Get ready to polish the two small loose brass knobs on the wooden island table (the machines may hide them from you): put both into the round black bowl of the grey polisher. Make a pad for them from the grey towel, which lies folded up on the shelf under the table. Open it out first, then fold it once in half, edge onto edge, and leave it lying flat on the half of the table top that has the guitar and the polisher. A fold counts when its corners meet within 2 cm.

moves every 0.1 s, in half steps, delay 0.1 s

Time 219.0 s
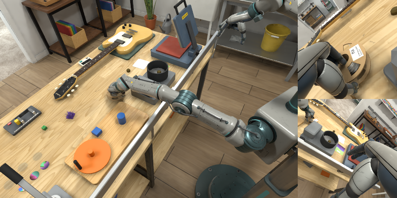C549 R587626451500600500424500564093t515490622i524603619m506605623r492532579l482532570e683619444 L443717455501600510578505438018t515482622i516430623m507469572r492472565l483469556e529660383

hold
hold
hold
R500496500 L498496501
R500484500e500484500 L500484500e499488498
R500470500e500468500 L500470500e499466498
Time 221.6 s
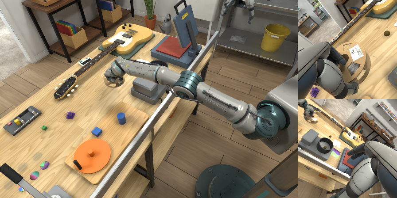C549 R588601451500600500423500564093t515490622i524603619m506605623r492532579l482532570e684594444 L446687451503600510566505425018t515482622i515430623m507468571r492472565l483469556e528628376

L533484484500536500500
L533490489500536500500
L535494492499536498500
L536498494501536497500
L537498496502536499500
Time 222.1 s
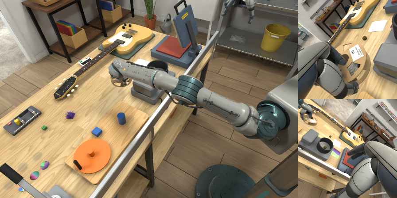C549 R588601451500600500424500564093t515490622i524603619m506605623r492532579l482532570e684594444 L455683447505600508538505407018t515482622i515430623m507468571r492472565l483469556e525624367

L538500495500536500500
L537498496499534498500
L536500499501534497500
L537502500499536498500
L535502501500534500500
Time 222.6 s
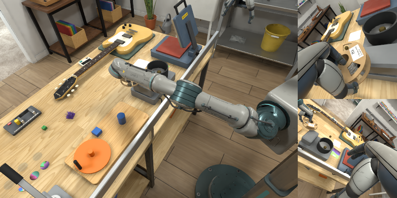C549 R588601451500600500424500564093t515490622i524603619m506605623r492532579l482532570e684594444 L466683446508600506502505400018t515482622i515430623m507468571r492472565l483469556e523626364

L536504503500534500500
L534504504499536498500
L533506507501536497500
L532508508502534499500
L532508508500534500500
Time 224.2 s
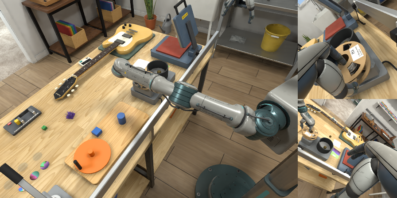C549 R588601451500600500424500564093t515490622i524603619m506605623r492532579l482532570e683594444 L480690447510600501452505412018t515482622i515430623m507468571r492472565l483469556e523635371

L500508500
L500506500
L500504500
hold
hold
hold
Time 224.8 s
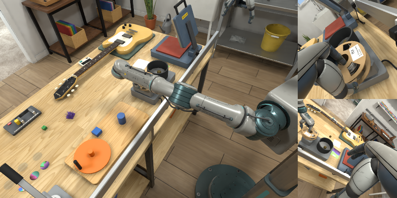C549 R588601451500600500424500564093t515490622i524603619m506605623r492532579l482532570e683594444 L480691447510600501452505412018t515482622i515431623m507468571r492472565l483469556e523635371

hold
L500502500t502489498i501510498m500499499r500499499
Lt500496500i500503500m500500499r500500499
Lt500501500i500499500m500500501r500501500
Lt500503500i500497500m500501501r500501500
Lt500505500i500495500
L500500500t500506500i500489500m500499507r500499505l500500506
Lt500502500i500491500m500499506r500499506l499500505
Lt500498500i500496500m500497511r499497509l499499507
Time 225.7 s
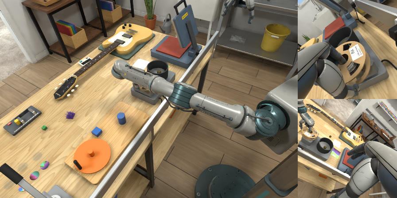C549 R587601451500600500424500564093t515490622i524603619m506605623r492532579l482532570e683594444 L480692447510600501452505412029t515489622i515421623m507468574r492472568l483469559e523635371

Lt500496500l500500504
Lm500498506r499498506l500499508
Lm499498504l500499507
Ll500499502
Lm500499503l500499502
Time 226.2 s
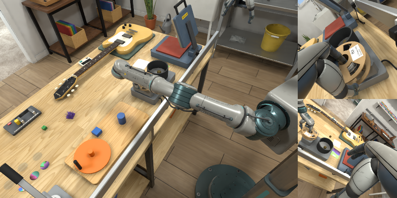C549 R588601451500600500424500564093t515490622i524603619m506605623r492532579l482532570e683594444 L480691447510600501452505412028t515485622i515419623m507465584r491469577l482468568e523635371

Lm500499502l500500502
Ll500500502
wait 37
L500498500
L500488500
L500478500
L500472500
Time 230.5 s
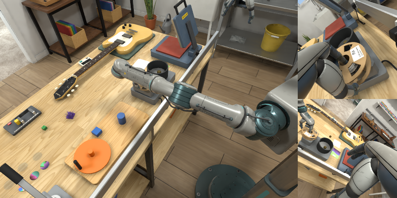C549 R587601451500600500424500564093t515490622i524603619m506605623r492532579l482532570e683594444 L480690447510600501452505412028t515485622i515419623m506464587r491469578l482468570e523635371

L501470497
L503466485
L505462472
L505456463
L505458463
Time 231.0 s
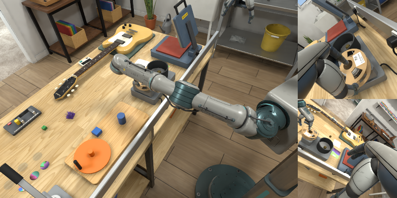C549 R587601451500600500424500564093t515490622i524603619m506605623r492532579l482532570e683594444 L480680443510600501452505412028t515485622i515419623m506464587r491469578l482468570e523629367

L503472476
L502492492
hold
hold
hold
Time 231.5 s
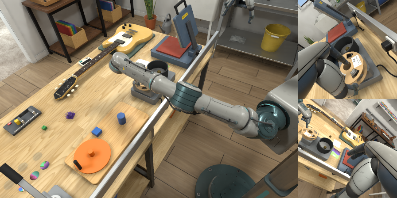C549 R587601451500600500424500564093t515490622i524603619m506605623r492532579l482532570e683594444 L481676439510600501452505412028t515485622i515419623m506464587r491469578l482468570e523625360

hold
hold
hold
hold
hold
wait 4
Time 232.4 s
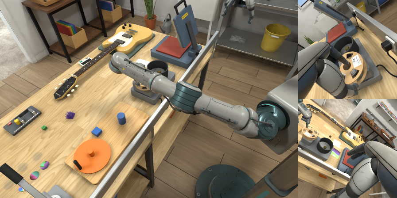C549 R588601451500600500424500564093t515490622i524603619m506605623r492532579l482532570e683594444 L481676439510600501452505412028t515485622i515419623m506464587r491469578l482468570e523625361

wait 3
Lt500503500i501496500m500498504
Lt500511501i501488498m499489519
Lt500519500i504482497m498463533
Lt500521499i507482496m499443530
Lt500515499m501451516
Li504494498m501469502
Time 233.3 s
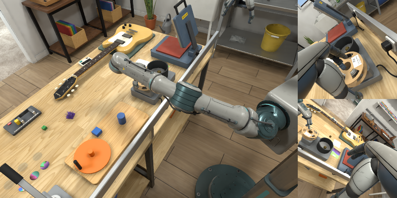C549 R588601451500600500424500564093t515490622i524603619m506605623r492532579l482532570e683594444 L481676439510600501452505412081t515505622i521400620m505419623r491469578l482468570e523625361

Lm501484499
hold
hold
L500500500499498498500
L502498499496492493500
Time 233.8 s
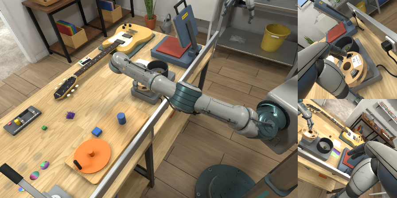C549 R588601451500600500424500564093t515490622i524603619m506605623r492532579l482532570e683594444 L481676439510600501452505412093t515510622i523396619m506395623r491469578l482468570e523625361

L504498495493486488500
L506498494493478483500
L508496493490470478500
L511494492486464471500
L510494490483460466500
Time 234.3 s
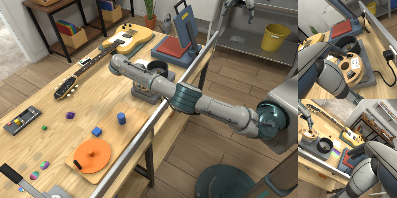C549 R588601451500600500424500564093t515490622i524603619m506605623r492532579l482532570e683594444 L483675437526597497472504404093t515510622i523396619m506395623r491469578l482468570e523625359

L510494490481454460500
L510490492478448455500e504490486
L507490492477444451500e504488486
L504490491476440447500e504488482
L502490492474438444500e502490478
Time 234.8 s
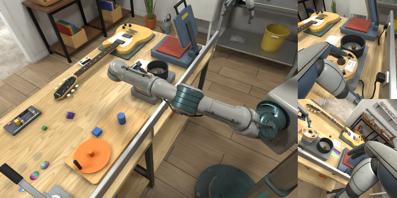C549 R588601451500600500424500564093t515490622i524603619m506605623r492532579l482532570e683594444 L487672435564577501518487403093t515510622i523396619m506395623r491469578l482468570e523622355

L498488492474436441500e502490478
L492490490474436437500e502492478
L488492491473436435500e502492478
L484494488473438435500e502492478
R500500500 L480496488475440434500e505492479
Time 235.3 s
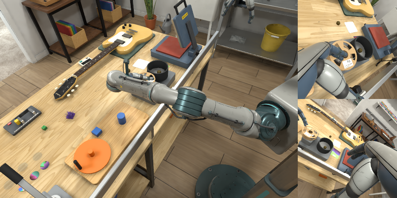C549 R587601451500600500424500564093t515490622i524603619m506605623r492532579l482532570e683594444 L486668434587535535549443434093t515510622i523396619m506395623r491469578l482468570e524620350

L477500487476442436500
L476502486477446437500
L477504483481450440500
L477506483484454445500
L479508482484460450500
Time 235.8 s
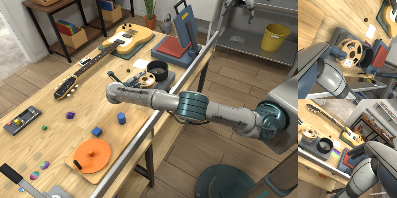C549 R587601451500600500424500564093t515490622i524603619m506605623r492532579l482532570e684594444 L479666431567498574528408472093t515510622i523396619m506395623r491469578l482468570e525618344

L480508484487466455500
L483508486489472463500
L487508489491478471500
L492504493495484478500
L496504493497490486500
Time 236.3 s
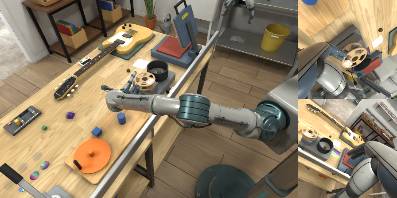C549 R587601451500600500424500564093t515490622i524603619m506605623r492532579l482532570e684594444 L474668428541487590499401486093t515510622i523396619m506395623r491469578l482468570e525617340

L498502496
hold
hold
L501522506500502500500t500497500i500502501m501503500
L501542511t500489500i500510503m501511500
L500550512500502500500t500488500i500511503m500512500
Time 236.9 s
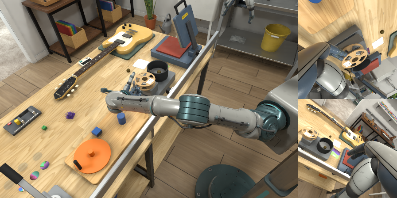C549 R588601451500600500424500564093t515490622i524603619m506605623r492532579l482532570e683594444 L473670428538486591495401487093t515510622i523396619m506396623r491469578l482468570e525618340

L498550513500504500500t500490500i500511503m500512500
L501550513t500489500i500510502m500511500
L503548514500502500500t500490500i500509501m500505500
L503544514i500505500m500505500
L504542516500502500500t500501500i500503500m500504500
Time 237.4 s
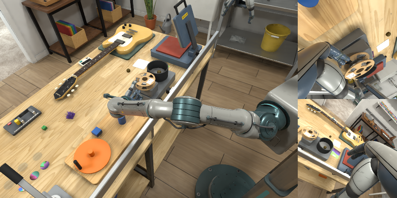C549 R587601451500600500424500564093t515490622i524603619m506605623r492532579l482532570e683594444 L474684431541486590494401487063t515492622i523413623m506413623r491469578l482468570e521626345

L505540518500502500500t500501500i500502500
L506536519500502500500t500499500
L502520512t500499500m500501500
Lt500494499i500503500m500504499r500500497l500500499
Lt500497500i501500500m500501500r500500499l500500501
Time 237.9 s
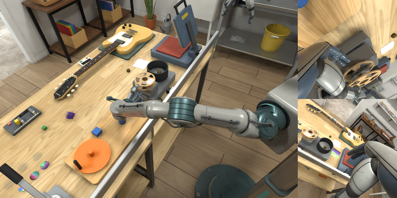C549 R587601451500600500424500564093t515490622i524603619m506605623r492532579l482532570e683594444 L475693436542486589493401487057t515489622i523417623m506417623r491469578l482468570e519632350

L502500499t500499500i500499500m500499500
hold
Lt500501500
hold
L504500507
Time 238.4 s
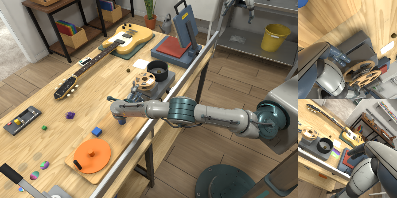C549 R587601451500600500424500564093t515490622i524603619m506605623r492532579l482532570e683594444 L475693436542486590494401487055t515487622i523417623m506417623r491469578l482468570e519632350

L509500516
L511500519
L509500520
L509498520
L510498518
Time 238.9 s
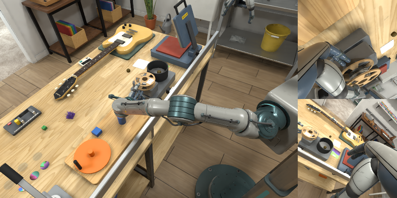C549 R588601451500600500424500564093t515490622i524603619m506605623r492532579l482532570e684594444 L477693440542486590494401487055t515488622i523417623m506417623r491469578l482468570e520631352

L506500511
hold
L500500500
hold
Lt500495500i500503500m500505500
hold
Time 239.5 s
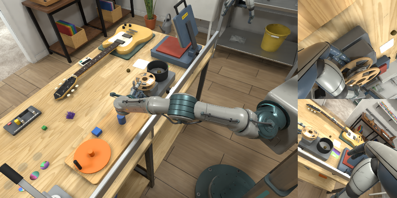C549 R587601451500600500424500564093t515490622i524603619m506605623r492532579l482532570e683594444 L478693442542486590494401487055t515488622i523417623m506417623r491469578l482468570e520631353

Lm500505500
Li500503500m500505500
Li500503500m500505500
Lt500499500m500505500
Lt500504500i500504500m500505500
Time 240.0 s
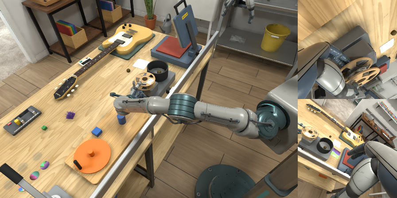C549 R587601451500600500424500564093t515490622i524603619m506605623r492532579l482532570e684594444 L478693442542486590494401487043t515482622i523422623m506426623r491469578l482468570e520631353

Li500505500m500505500
Li500506500m500505500
Li500507500m500505500
Li500507500m500505500
Li500507500m500505500
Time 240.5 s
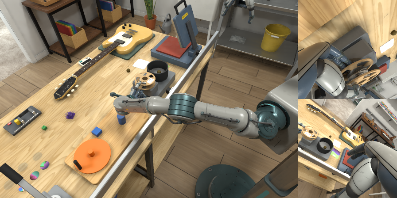C549 R587601451500600500424500564093t515490622i524603619m506605623r492532579l482532570e684594444 L478693442542486590494401487040t515486622i523429623m506432623r491469578l482468570e520631353

Li500507500m500506500
Li500507499m500506500
Li500506499m500500499
Lt500497499i500501500m500502499
Lt501483497i499505499m499508497r500500498l501500499
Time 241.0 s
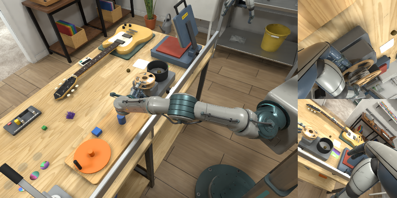C549 R587601451500600500424500564093t515490622i524603619m506605623r492532579l482532570e684594444 L478693442542486590494401487034t515487622i524438623m506438624r491469578l482468570e520631353

Lt502472493i498511497m499514494r500501496l501501497
Lt503465489i498517495m499518492l502501496
Lm499518491r500501496l502501496
Lt503466489i497519494m499520491r500501496l502500496
Lr500501496l501501496
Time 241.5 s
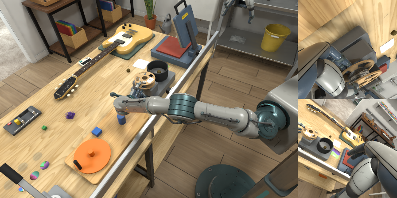C549 R587601451500600500424500564093t515490622i524603619m506605623r492532579l482532570e684594444 L478693442542486590494401487030t515484622i525439623m507438623r491470575l483469566e520631353

L500504500t503465488r500501496l501501496
L500508500t504464488r500501496l500500497
L500510500r500501496l500500498
L500510500i497517495r500501496l500500498
L500508500t504464488m494520491r500501496l500499498
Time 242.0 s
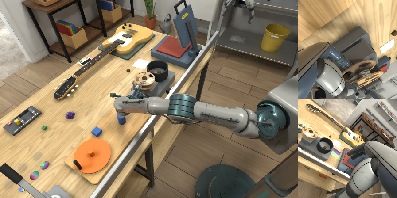C549 R587601451500600500424500564093t515490622i524603619m506605623r492532579l482532570e683594444 L478694442542486590493401487030t515484622i524440622m511439623r491471570l484470560e520632354

hold
Lm494519490r500500496l500499499
hold
hold
L500494500
L500484500
